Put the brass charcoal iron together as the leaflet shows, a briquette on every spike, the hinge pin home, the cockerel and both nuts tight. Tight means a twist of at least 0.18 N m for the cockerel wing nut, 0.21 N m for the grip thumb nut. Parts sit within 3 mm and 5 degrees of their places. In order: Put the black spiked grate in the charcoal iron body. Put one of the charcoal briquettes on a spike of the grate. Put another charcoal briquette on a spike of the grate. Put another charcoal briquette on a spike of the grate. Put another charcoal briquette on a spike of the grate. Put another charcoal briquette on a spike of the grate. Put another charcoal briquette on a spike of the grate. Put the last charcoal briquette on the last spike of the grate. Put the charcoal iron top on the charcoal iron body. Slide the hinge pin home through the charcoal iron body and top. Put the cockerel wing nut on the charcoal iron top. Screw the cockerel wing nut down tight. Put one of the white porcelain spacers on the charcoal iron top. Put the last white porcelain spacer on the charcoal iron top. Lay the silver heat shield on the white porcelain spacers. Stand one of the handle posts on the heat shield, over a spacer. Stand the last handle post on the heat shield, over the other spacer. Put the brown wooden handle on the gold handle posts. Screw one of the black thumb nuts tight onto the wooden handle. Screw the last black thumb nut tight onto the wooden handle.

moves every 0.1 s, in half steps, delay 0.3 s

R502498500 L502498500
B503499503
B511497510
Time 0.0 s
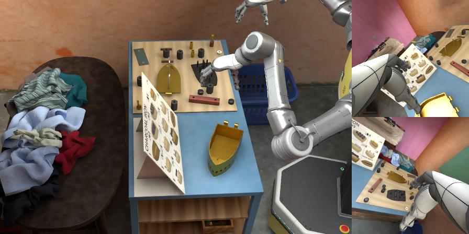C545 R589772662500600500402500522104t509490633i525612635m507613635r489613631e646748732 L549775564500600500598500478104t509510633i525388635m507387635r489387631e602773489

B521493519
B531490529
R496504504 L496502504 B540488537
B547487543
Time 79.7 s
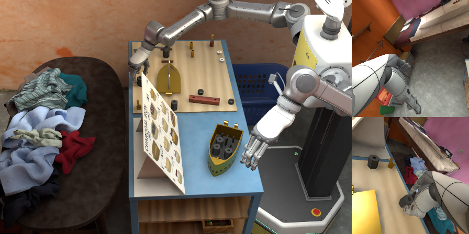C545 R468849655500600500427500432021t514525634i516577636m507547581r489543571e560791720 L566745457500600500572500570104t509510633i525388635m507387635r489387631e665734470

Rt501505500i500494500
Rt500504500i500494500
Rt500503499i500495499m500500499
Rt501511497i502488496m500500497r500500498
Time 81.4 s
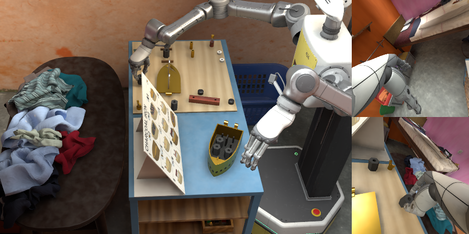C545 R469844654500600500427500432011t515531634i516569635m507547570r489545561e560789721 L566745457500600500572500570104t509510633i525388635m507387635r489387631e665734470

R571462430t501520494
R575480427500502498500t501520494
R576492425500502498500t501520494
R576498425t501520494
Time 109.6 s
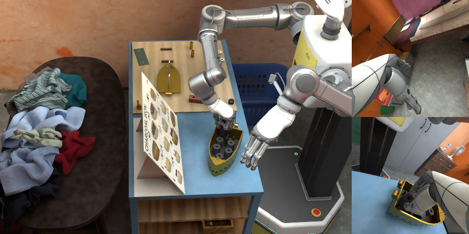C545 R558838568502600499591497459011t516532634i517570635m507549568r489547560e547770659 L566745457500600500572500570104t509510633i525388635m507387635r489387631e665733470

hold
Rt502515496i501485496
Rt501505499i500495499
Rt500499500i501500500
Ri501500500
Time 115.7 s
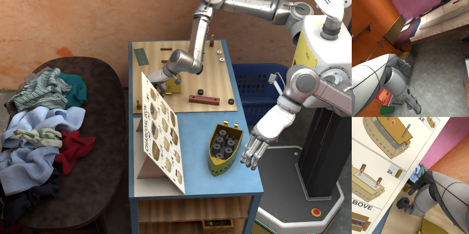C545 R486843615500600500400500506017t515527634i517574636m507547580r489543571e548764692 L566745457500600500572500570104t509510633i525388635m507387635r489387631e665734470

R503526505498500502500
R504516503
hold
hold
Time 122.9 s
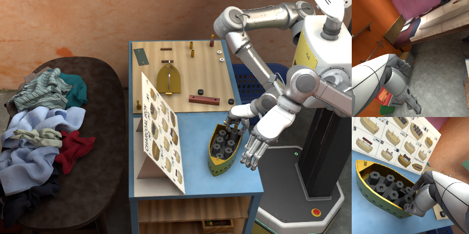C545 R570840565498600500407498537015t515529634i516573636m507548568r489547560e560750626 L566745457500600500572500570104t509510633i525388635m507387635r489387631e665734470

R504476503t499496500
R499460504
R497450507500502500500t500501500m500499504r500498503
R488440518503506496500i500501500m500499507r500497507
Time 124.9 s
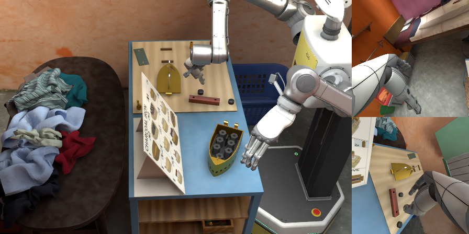C545 R531815618540591509452513587018t515527635i516575635m507547580r489543571e556728666 L566745457500600500572500570104t509510633i525388635m507387635r489387631e665734470

R438500590511530484500e488528487
R438500588511528484500e485540483
R438500586511528486500e479556484
R446510577511524488500
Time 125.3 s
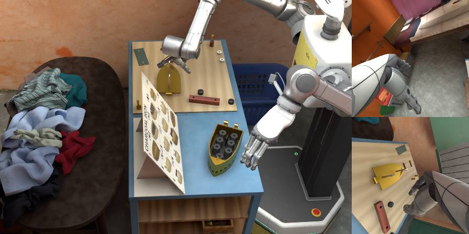C545 R518815636553585505474510596018t515527635i516575635m507547580r489543571e555730668 L566745457500600500572500570104t509510633i525388635m507387635r489387631e665733470

R459530561508520489500
R475544542507512493500
R488550522505506497500
R496538509
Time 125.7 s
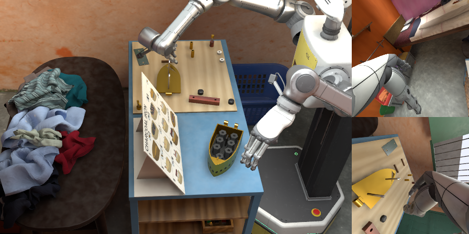C545 R506816653562578499494505600018t515527635i516575635m507547580r489543571e551740667 L566745457500600500572500570104t509510633i525388635m507387635r489387631e665734470

hold
R504502503
hold
hold
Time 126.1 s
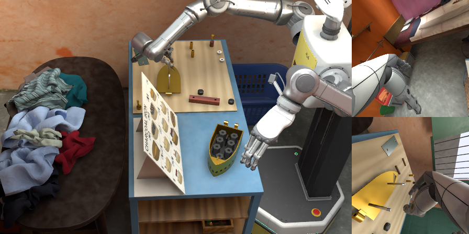C545 R503825657564576498499503600018t515527635i516575635m507547580r489543571e548752665 L566745457500600500572500570104t509510633i525388635m507387635r489387631e665733470

Rt500498500i500503500m500500501
Rt497483501i500521499m499504511r500500506
Rt494459497i502545491m497530536r498510528
Rt493447487i507556480m498570538r496548548
Rt494454480i508541480m500581519r499590531
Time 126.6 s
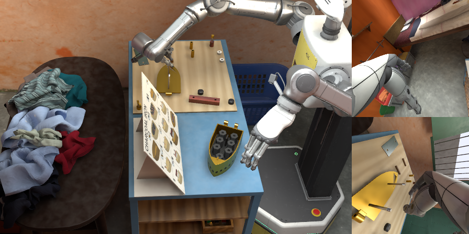C545 R503825657564577499499503600019t515527635i516576635m507547580r489543571e548752665 L566745457500600500572500570104t509510633i525388635m507387635r489387631e665733470

Rt497474483i506521486m502558497r500579508
Ri503508493m502526492r503543490
Rt500496496i501503497m501512494r502516491
Rr501510494
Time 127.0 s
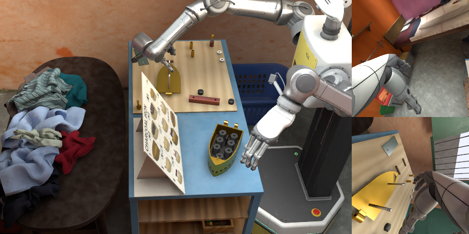C545 R503825657564577499499503600104t507472624i522634618m504613623r485593622e548752665 L566745457500600500572500570104t509510633i525388635m507387635r489387631e665733470

R506502503t500503502i500496504m500497504r500500503
R510506502i500495505m500495505r500497504
R510518502498502500500t500504503i500495505m500495505r500495505
R506532503t501505503i500495504m500495504r500495504
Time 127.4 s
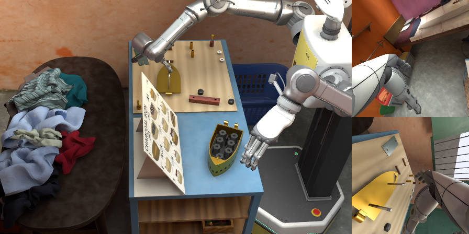C545 R503825657564577499499503600104t506461615i525642612m506642613r489641610e548752665 L566745457500600500572500570104t509510633i525388635m507387635r489387631e665733470

R504550503t500505503i500495504
R504562503t500502502i500501500m500499500e495544483
R504568503t499503502i500498501m500499501r500499501
R502562500t500501500i500499501
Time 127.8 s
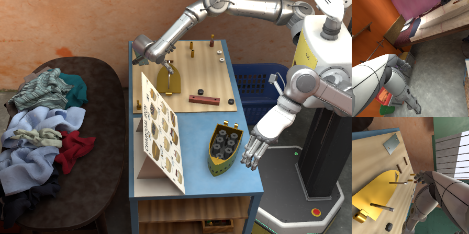C545 R504829657564576497500504600104t506465618i525636618m506635620r488636616e548754666 L566745457500600500572500570104t509510633i525388635m507387635r489387631e665733470

R504550503t500503502m501500500
R504532503t499508505i500496502m500498500
R502516502t500500501i500501500m500500501
Rt500497499i500500501m500500501
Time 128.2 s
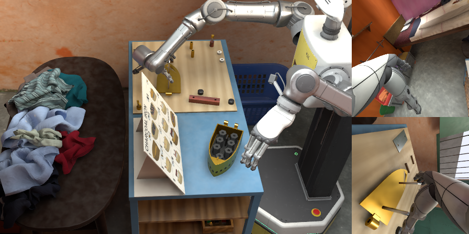C545 R504842657565576497500504600104t507469621i525633620m506633621r488633618e546763664 L566745457500600500572500570104t509510633i525388635m507387635r489387631e666733470

Ri500501500
R504498503
hold
hold
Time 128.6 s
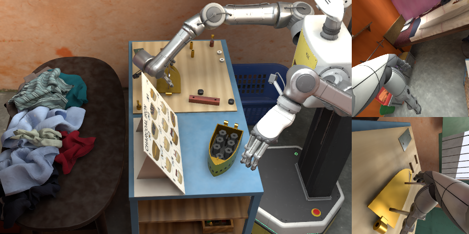C545 R504847657565576497500504600104t507471623i525633621m507633622r489633618e546767663 L566745457500600500572500570104t509510633i525388635m507387635r489387631e666733470

hold
Rt500500502i500498502m500498502r500498502
Rt500505504i500495504m500495504r500495504
Rt501505503i500495504m500495504r500495504
Rt501505502i500494504m500494504r500494504
Ri500495504m500495504r500495504
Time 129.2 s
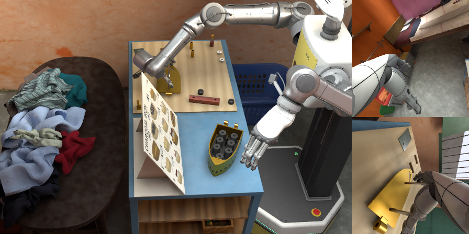C545 R504847657564577497500504600104t506469623i525632622m507632622r489633618e546767663 L566745457500600500572500570104t509510633i525388635m507387635r489387631e666733470

Rt500501500i500495503m500495503r500495504
Rt500500499i500495503m500495503r500495503
Rt500503500i500495503m500495503r500500499
R504498501t501505501i500496503m500495503r500501499
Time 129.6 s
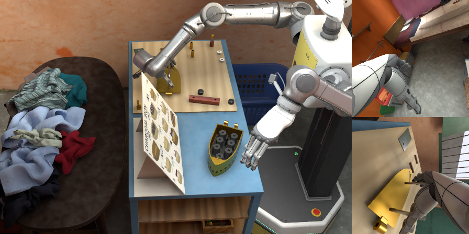C545 R504847657564577497500504600104t507476627i525625627m507625628r489626624e546767663 L566745457500600500572500570104t509510633i525388635m507387635r489387631e666733470

Rt501505502i500496503m500495503
Rt501505503i500500499m500495503
Rt500505503i500500499m500495502
Rm500495501
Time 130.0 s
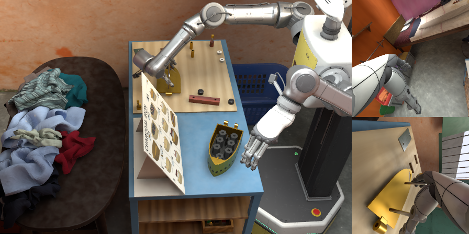C545 R504847657564576498500504600104t508479627i525620631m507619632r489624625e546767663 L566745457500600500572500570104t509510633i525388635m507387635r489387631e666733470

Rt500504502m500495500
Rt500503502m500499500
Rt500503502
Rt500503502
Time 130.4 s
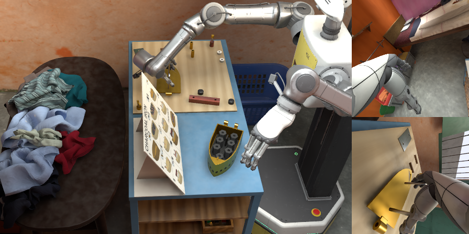C545 R504847657564577498500504600104t508485630i525621630m506612635r489625625e546767663 L566745457500600500572500570104t509510633i525388635m507387635r489387631e666733470

Rt500508502i500497501m500496501r500499500
Rt500524504i499488504m500490501r500497501
Rt501539503i499479506m500485501r500495502
Rt500541501i499477505m500485501r500494502
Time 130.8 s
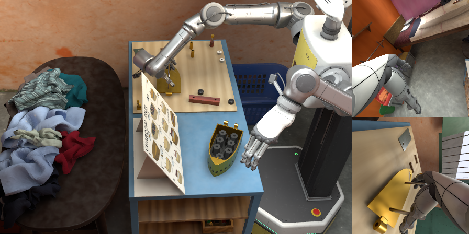C545 R504847657564576497500504600104t508488632i525621630m506612635r489625624e546767663 L566745457500600500572500570104t509510633i525388635m507387635r489387631e666733470

Rt499536501i499476505m500486501r500495502
Rt498533500m500486501
Rt498532500
Rt498533500r501498501
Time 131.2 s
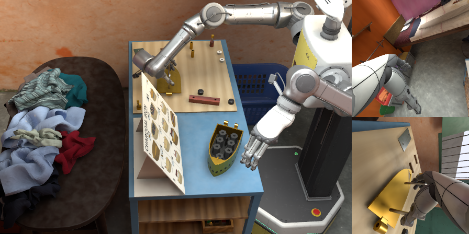C545 R504847657564576498500503600095t510501634i525617631m506606635r488620626e546767663 L566745457500600500572500570104t509510633i525388635m507387635r489387631e666733470

Rt497533500
Rt497533500
Rt497534500
Rt497535500
Rt497535500
Rt496536500
Rt496536500
R502486502t496536500m501488501
R502472502t496536500
R502458502t495536499
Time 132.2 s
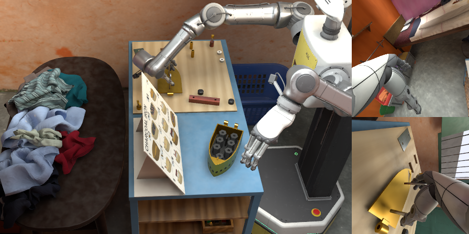C545 R504847657564577498500503600098t510497634i525617631m506606635r488619627e546767663 L566745457500600500572500570104t509510633i525388635m507387635r489387631e666733470

R504446501500498500500t495536500
R509428496502494502500t495536500
R514418491502488502500t495536500e508436500
R525410478500480500500t495536500e515422495
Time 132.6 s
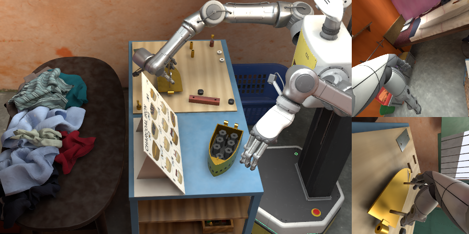C545 R504844657565576497500504600097t510497634i527616632m508605635r489618627e546764664 L566745457500600500572500570104t509510633i525388635m507387635r489387631e666733470

R534412470500472500500t495536500m498488501r501500500e518420493
R542428461500464500500t495536500e520426490
R545450460502460500500t495536500e522438484
R545472456502460500500t495536500
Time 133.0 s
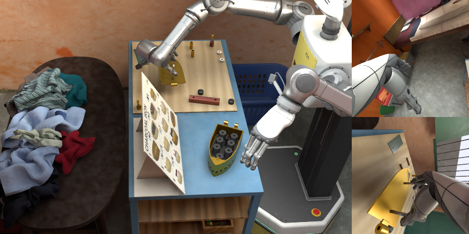C545 R507829655564577503491504600097t510497634i527616632m508605635r489617627e548749666 L566745457500600500572500570104t509510633i525388635m507387635r489387631e666733470

R543486455500460500500t495536500
R543494455500460500500t495536500
R543494455500462500500t495536500
R544492454500462500500t495536499
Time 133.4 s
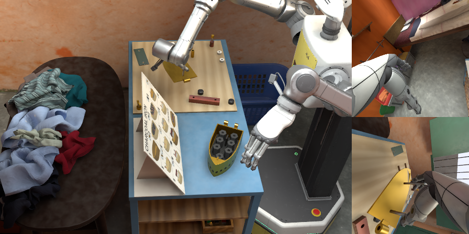C545 R516819647561577521464503593097t510497634i527616632m507605635r490618627e553734665 L566745457500600500572500570104t509510633i525388635m507387635r489387631e666733470

R544494454500460500500t495536499
R542494453500460500500t495535499
R540494453500462500500t495535500m499488501e515482466
R539494455500462502500t495535500e517482467
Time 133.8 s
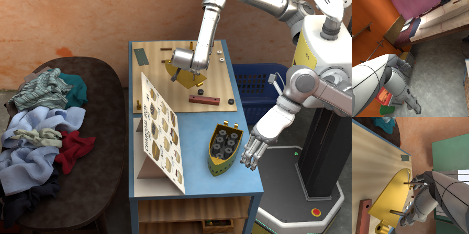C545 R524819638553576537439503579097t510497634i527616632m507605635r490618627e556729661 L566745457500600500572500570104t509510633i525388635m507387635r489387631e665733470

R540494453498460502500t495535500i497479504e516484471
R538494452498460500500t495536500m499489501r501500500e514488470
R536492452500460500500t495536500e512490468
R536494452500462502500t494536500e514490468
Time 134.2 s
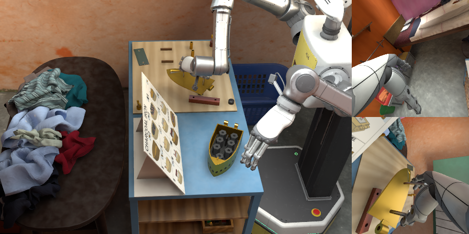C545 R532819628539576552418503558097t510497634i527616632m508605635r490618627e559724655 L566745457500600500572500570104t509510633i525388635m507387635r489387631e665734470

R536494452498462502500t494536500e514492470
R536494452498460500500t494536500e514492472
R534494450498460500500t494536500e514494472
R534494452498460502500t494536500e514496472
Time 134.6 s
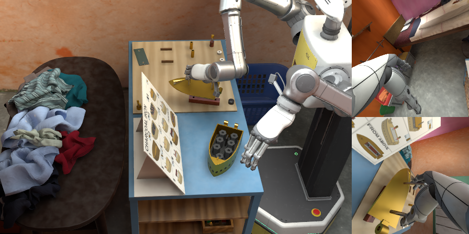C545 R539819618523576561405503531097t510497634i526616632m508605635r490618627e563722648 L566745457500600500572500570104t509510633i525388635m507387635r489387631e665734470

R532494451498460502500t494536500e511498476
R530492451498460502500t494536500e511496476
R530494451500462500500t494536500e511498476
R530494451498460500500t494536500e512498478
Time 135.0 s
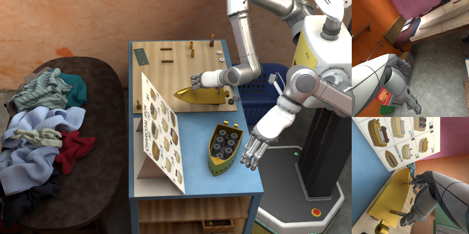C545 R545819608504576565400504502097t510497634i526616632m508605635r490618627e565720643 L566745457500600500572500570104t509510633i525388635m507387635r489387631e665734470

R528494450498460500500t494536500e510500482
R526494450498460502500t494536500e507500483
R526494450498460502500t494536500r500501500e507502483
R524494450498460500500t494536500e507502487
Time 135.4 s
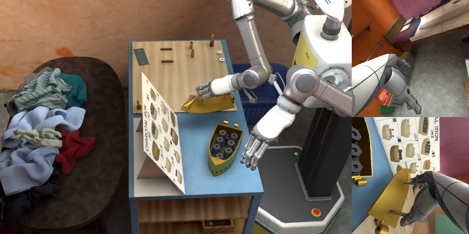C545 R550819597486576563404504473097t510497634i526616632m508605635r490618627e568719638 L566745457500600500572500570104t509510633i525388635m507387635r489387631e665734470

R522494449498460500500t494536500i498480504m499489502e504504491
R520494449498460500500t494536500r500499500e502504492
R520494449496460499500t494535500e499506494
R518494449496460499500t494536500m499487501e499506496
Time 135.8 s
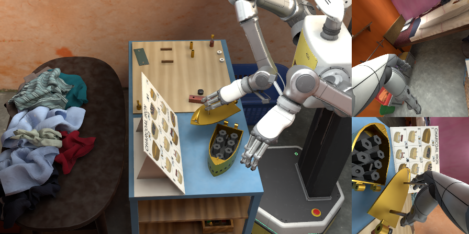C545 R554819585468576556416504446097t510497634i526616632m508605635r490619627e570719635 L566745457500600500572500570104t509510633i525388635m507387635r489387631e665734470

R518494449498460500500t494536500r500501500
R516492448498462500500t494536500
R514494450496462499500t494536500
R511496455496466499500t494536500r500499500
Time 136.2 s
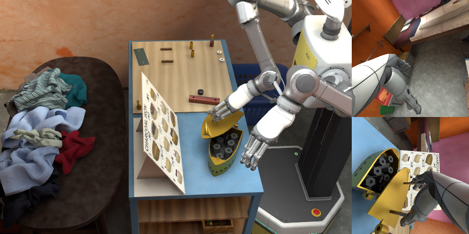C545 R557819574453576544435504424098t510497634i527616632m508606636r490618627e570719633 L566745457500600500572500570104t509510633i525388635m507387635r489387631e665734470

R507500465496472499500t494536500
R504518478498482500500t494536500e489524494
R504534491498490500500t494536500r499498501e489534486
R503526496t494536500e490528490
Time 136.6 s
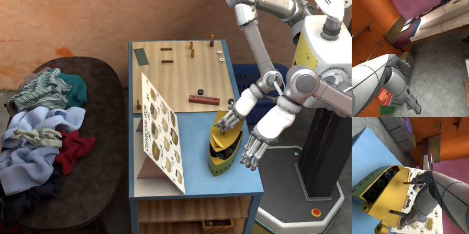C545 R560819562443576530458505409097t510497634i527615632m508605636r490619627e569722633 L566745457500600500572500570104t509510633i525388635m507387635r489387631e665734470

Rt494536500m499488501e494512499
Rt494536500r500499501
Rt494536500i497480504m499487501
R504494503496502501500t494536500r501498501
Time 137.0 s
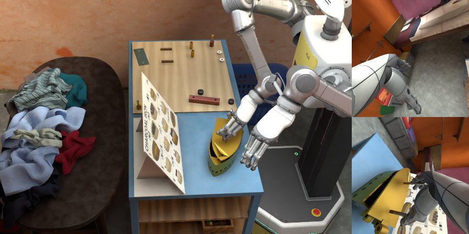C545 R560825558440576525467505406097t510497634i527615632m508605636r489617627e567727631 L566745457500600500572500570104t509510633i525388635m507387635r489387631e665734470

R502496500496506501500t494536500
R500498498496510501500t494536500r501498501
R501498496495512503500t493536500
R502498498495512503500t493536500
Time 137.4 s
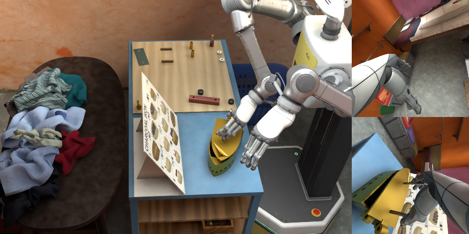C545 R560825559440577524466504406097t510496634i526615632m508605636r489617628e566727631 L566745457500600500572500570104t509510633i525388635m507387635r489387631e665734470

R502496500495508503500t493537500m498488501r501498501
R504494501t493537500
Rt493537500
Rt493537500i497481504m499489501r501497501
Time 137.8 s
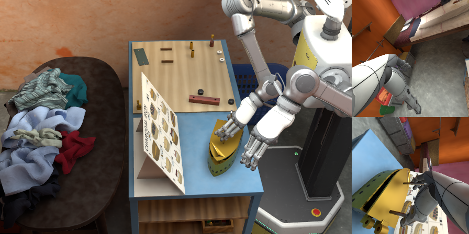C545 R559826558441576527459501409097t510496634i526615632m508605636r489616629e567729628 L566745457500600500572500570104t509510633i525388635m507387635r489387631e665734470

Rt493537500
R502492500500498500500t493537500
R502494500t493537500
R502498500500498502500t493537500
R504502501t493537500r502498501e504504491
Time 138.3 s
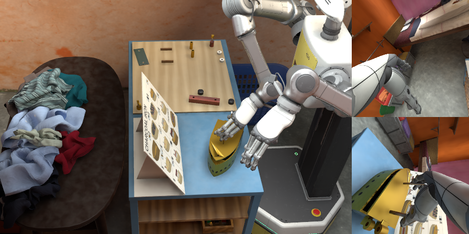C545 R559826558441576527458500409097t510496634i526615632m508604636r489616629e567729628 L566745457500600500572500570104t509510633i525388635m507387635r489387631e665734470

R504500503t493537500e503502493
R504496503t493537499i497482503
R506496503t493537499r501497501
R506496501t493537500
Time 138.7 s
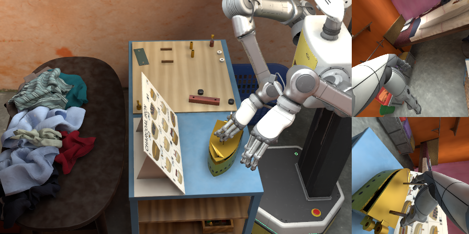C545 R559827557440575527459501409097t510496634i526615632m508604636r490616629e567730627 L566745457500600500572500570104t509510633i525388635m507387635r489387631e665734470

R504496501t492536500
R502498500t492537500
R500498502t492537500
R499498504t492537500
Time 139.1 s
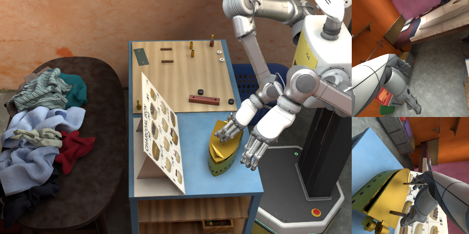C545 R559827557440575528459501409097t510496634i526615632m508605636r490616629e568730627 L566745457500600500572500570104t509510633i525388635m507387635r489387631e665733470

Rt492537500
R504494503498500500500t492537500m498489501
Rt492537500
Rt492537500r502497501
